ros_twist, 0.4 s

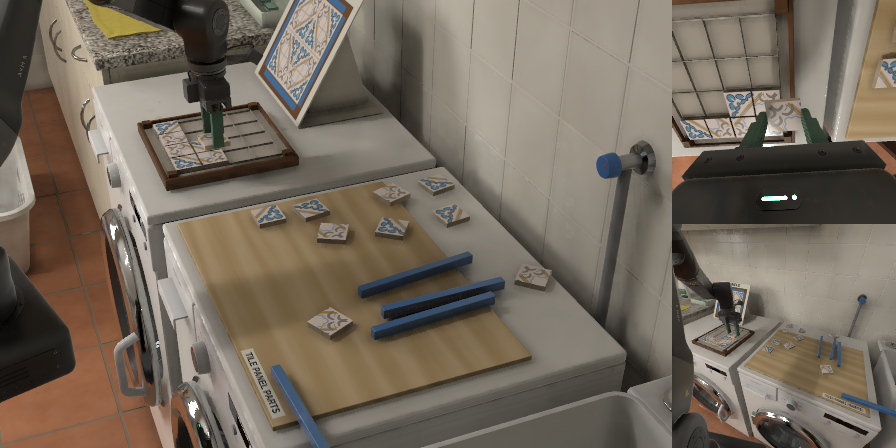R 593 186 91, 0 -1 -100, -22 -97 1, 48. Base. Camera -176 -1273 928, 49 69 -54, 81 -59 -1

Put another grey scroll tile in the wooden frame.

twist: {linear: {x: 0.065, y: 0.236, z: -0.005}, angular: {x: 0.01, y: 0.00, z: -0.04}}
gripper: {position: 0.040}
cmd_vel: {linear: {x: 0.000, y: 0.000}, angular: {z: 0.000}}
